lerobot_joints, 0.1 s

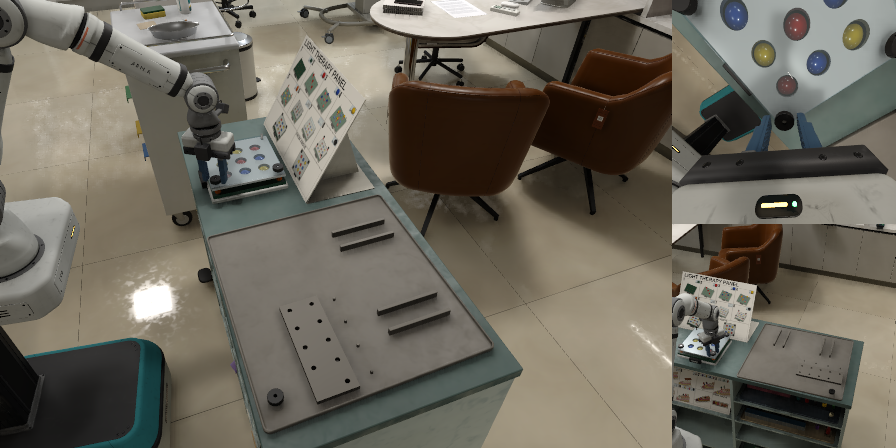R joints -10 22 107 1 51 -56, 546 91 73, -1 1 -100, 92 -40 -1, 36. Torso joints 455. Base. Camera 613 -918 781, 18 73 -66, 97 -22 1
{"j1.pos": -10.3, "j2.pos": 22.2, "j3.pos": 107.2, "j4.pos": 0.6, "j5.pos": 51.0, "j6.pos": -56.3, "grip.pos": 33, "t1.pos": 455.0, "forward.pos": 0.0, "left.pos": 0.0, "turn_left.pos": 0.0}

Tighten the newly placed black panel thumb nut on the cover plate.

{"j1.pos": -10.4, "j2.pos": 22.3, "j3.pos": 107.0, "j4.pos": 0.3, "j5.pos": 51.2, "j6.pos": -83.7, "grip.pos": 33, "t1.pos": 455.0, "forward.pos": 0.0, "left.pos": 0.0, "turn_left.pos": 0.0}
